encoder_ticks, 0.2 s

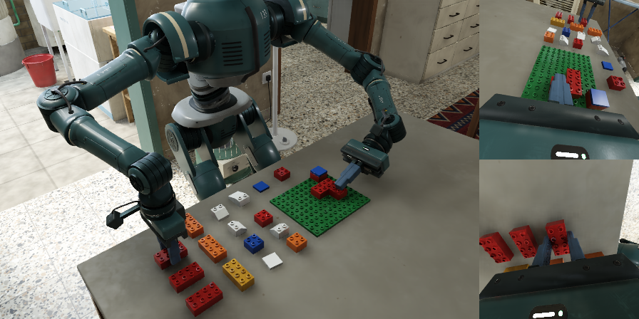R joints 52 78 -60 93 -97 83 104, 414 -474 24, 0 2 -100, -100 2 0, 30. L joints 58 25 -74 73 -54 47 -77, 516 -43 40, -1 -92 -40, -100 1 -1, 0. Torso joints 341. Base. Camera 952 -687 626, -66 50 -56, 63 78 -4
2635,2931,1366,3102,947,2988,3235,30,2706,2338,1211,2881,1430,2579,1172,0,341,0,0,2048

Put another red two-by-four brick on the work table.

2626,2925,1362,3094,942,2974,3233,1,2705,2334,1201,2870,1421,2578,1175,0,341,0,0,2048
